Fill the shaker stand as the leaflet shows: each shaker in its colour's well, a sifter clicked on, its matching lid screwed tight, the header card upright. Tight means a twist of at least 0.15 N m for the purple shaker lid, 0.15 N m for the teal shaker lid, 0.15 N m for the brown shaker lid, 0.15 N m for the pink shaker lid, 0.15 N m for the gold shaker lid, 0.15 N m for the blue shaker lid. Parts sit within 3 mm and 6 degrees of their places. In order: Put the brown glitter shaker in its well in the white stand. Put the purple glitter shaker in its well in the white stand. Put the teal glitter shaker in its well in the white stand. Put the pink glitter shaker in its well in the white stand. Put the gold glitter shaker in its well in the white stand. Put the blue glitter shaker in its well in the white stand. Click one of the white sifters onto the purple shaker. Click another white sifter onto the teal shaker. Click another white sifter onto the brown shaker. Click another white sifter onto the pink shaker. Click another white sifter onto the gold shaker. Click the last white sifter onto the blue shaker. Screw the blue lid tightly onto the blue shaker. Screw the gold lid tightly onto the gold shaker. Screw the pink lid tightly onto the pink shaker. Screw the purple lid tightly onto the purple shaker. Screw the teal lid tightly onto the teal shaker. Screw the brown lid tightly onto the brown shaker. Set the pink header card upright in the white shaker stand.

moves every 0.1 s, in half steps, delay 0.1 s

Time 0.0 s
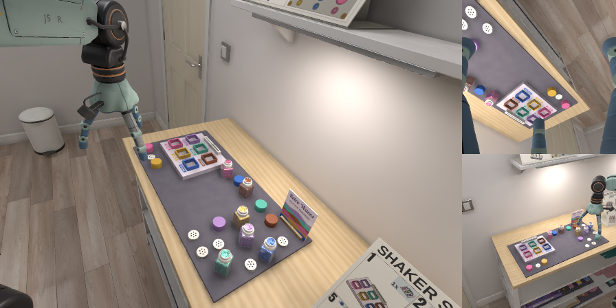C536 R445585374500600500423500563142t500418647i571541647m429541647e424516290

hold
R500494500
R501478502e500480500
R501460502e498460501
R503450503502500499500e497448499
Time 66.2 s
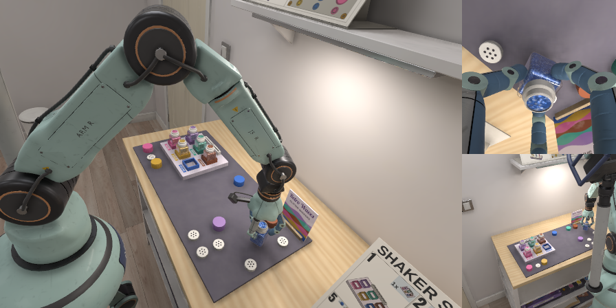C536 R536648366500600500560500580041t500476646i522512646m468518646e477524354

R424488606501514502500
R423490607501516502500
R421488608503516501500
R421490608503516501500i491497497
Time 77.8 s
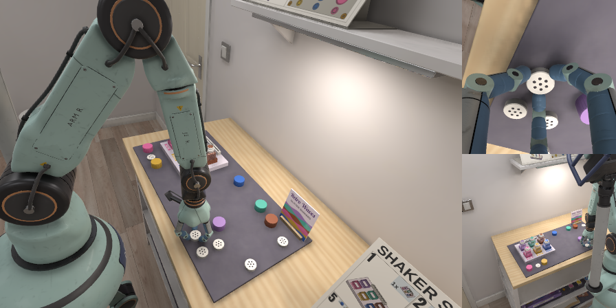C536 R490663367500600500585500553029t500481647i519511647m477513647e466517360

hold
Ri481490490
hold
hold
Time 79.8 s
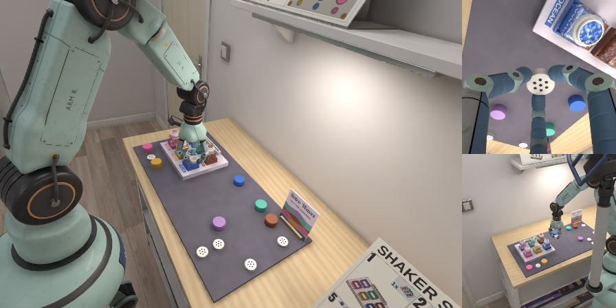C536 R480635430500600499585500553028t500482646i518510646m477513647e445512378

R481504633
R483504632
R484502632
R485504627
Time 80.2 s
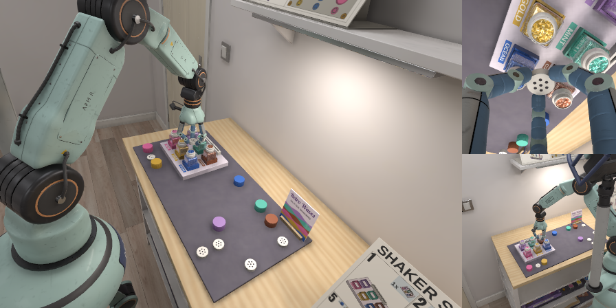C536 R476636458500600499585500553028t500482645i518511646m477513647e446523394

R482506622
R483512602
R486514577
R493510542
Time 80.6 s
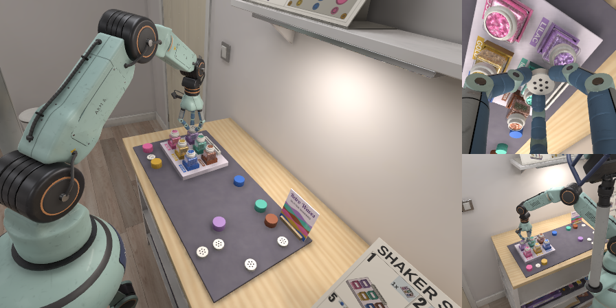C536 R472637483500600499585501553028t500482645i518511646m477513647e445537410

R497504514t500513494i480492490m524489489
R501500502
hold
R500500500501500497500
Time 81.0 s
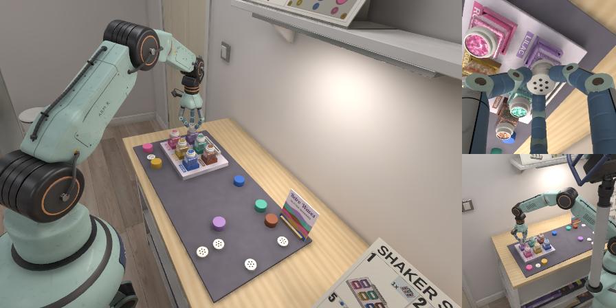C536 R471638489500600500585500553028t500482645i518511646m477513647e445542413

R498500501503500492500
R497500503507500484500
R495500504507500480500
R494500502507500480500
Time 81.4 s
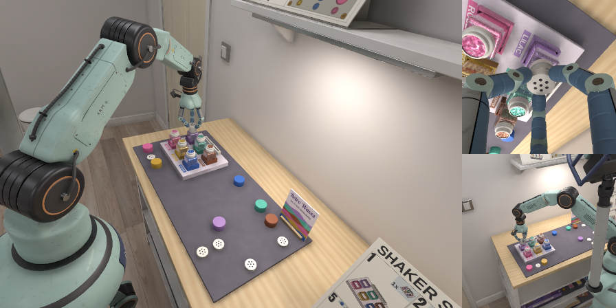C536 R471638489506600503585494553028t500482645i518511646m477513647e443539412

R496504502508500484500
R498508501507500486500
R501508502
R503504503500500500500
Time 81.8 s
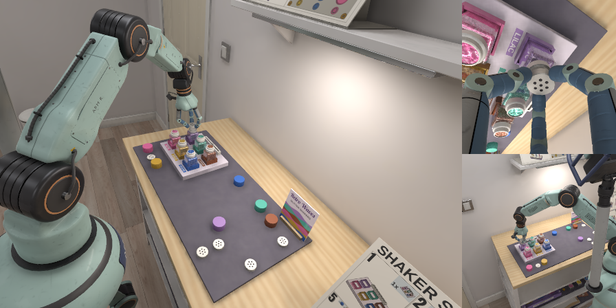C536 R471639490518598508583480552028t500482645i518511646m477513647e439536411

R506502504492500512500
R507504506486500523500
R505508507488500522500
R502508504492500516500
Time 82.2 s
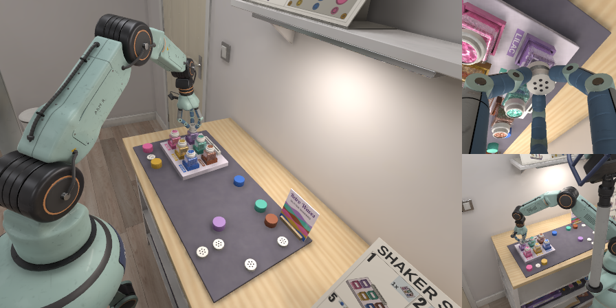C536 R472639490511599503584489553028t500482645i518511646m477513647e442540413

R500510500495500509500
R500510500t499513494m525489488
hold
hold
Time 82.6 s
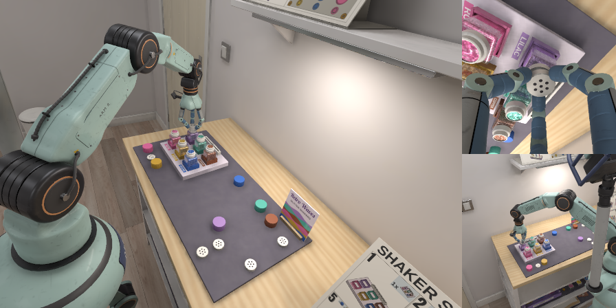C536 R471640491504600499585498553027t500482645i518511646m477513647e444544415

R500508500
hold
hold
R501508502
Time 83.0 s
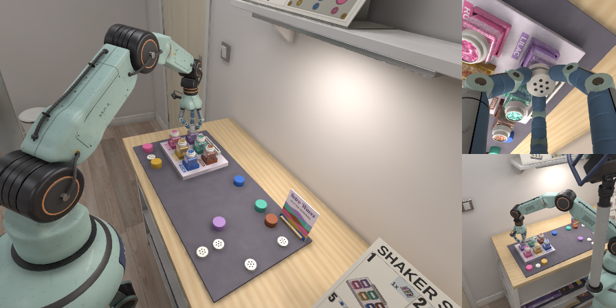C536 R472640490504600499585497553027t500482645i519511646m478513646e444544415

hold
R500508500
hold
hold
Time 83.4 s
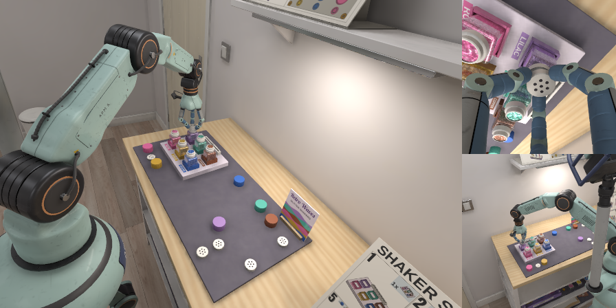C536 R472640490504600499585497553027t500482645i519511646m478513646e444544415

R501490502502500506500
R501482502504498509500t499512494i478493489m523490489
R501486502
hold
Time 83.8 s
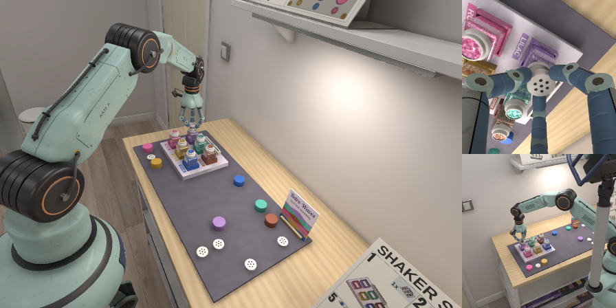C536 R472638491500600500585500553027t500482645i519511646m478513646e445544414

hold
hold
R502502499497500499500
R503506501493500494500
R499510503489500494500
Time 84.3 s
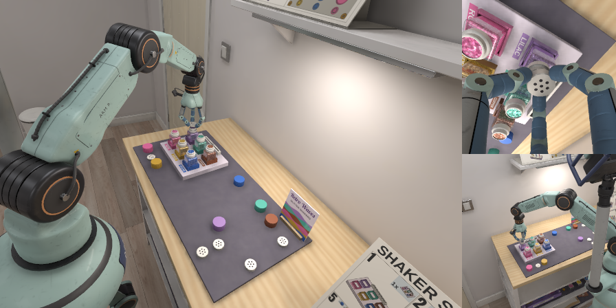C536 R472638491500600500585500553027t500483645i519511646m478513646e445544415

R497512503486500497500
R498510501487500499500
R501508493
R500504489506500500500
